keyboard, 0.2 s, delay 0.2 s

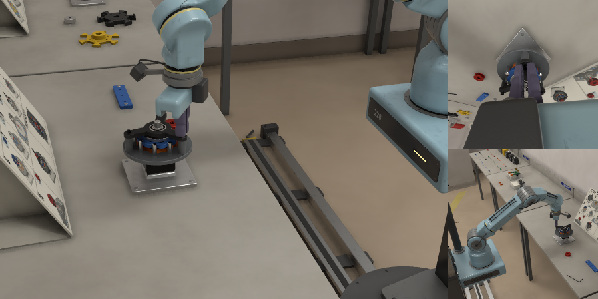R -59 625 1178, 0 100 0, -30 0 -95, 6. Base. Camera 743, 1 49 87, 100 -2 0

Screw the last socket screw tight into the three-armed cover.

> d1 s1 e16 x2
